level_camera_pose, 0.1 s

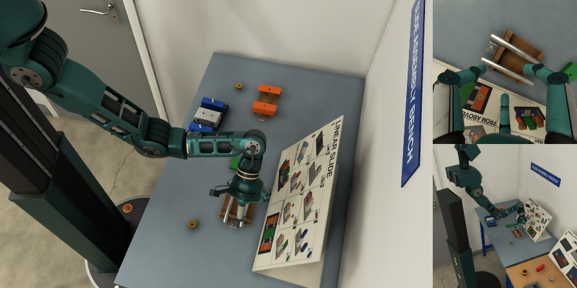R 23 1061 462, 0 100 0, 31 0 95, 75, tips 0 -46 153, 40 23 153, -40 23 153. Base. Camera 1128, -5 84 54, 100 6 0
R506765365500600500531500595075t500500500i500500500m500500500 B500500500

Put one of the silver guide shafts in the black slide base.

R506765365500600500531500595070t500481499i488493500m512493500
